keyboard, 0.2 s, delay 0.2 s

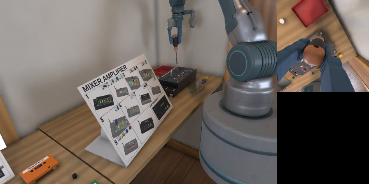R 239 242 1219, 5 100 7, 100 -5 1, 31. Base. Camera 1282, -3 43 90, 100 7 0

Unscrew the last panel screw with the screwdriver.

> d1 r5 s1 e2 x8
